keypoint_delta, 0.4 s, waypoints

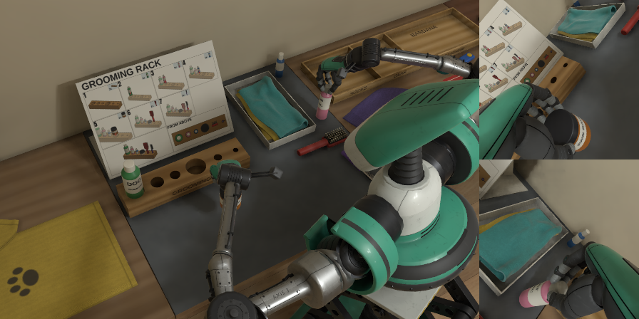R 304 1132 1223, 0 100 0, -72 0 70, 12, tips 16 34 124, 21 58 125, 4 63 126, -13 55 122, -28 56 110. L 13 1135 826, 0 100 0, 15 0 -99, 50, tips 15 -17 124, 21 -81 125, 4 -82 125, -13 -75 122, -28 -77 110. Base. Camera 1272, 2 77 63, 100 -3 0

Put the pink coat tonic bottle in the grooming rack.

R500450490492500508508500492t501519493i499490497m500490496r500500500l500500500 L500500499498500515502500486t502475494i498515498m500510498r501500500l500500500 B500500500
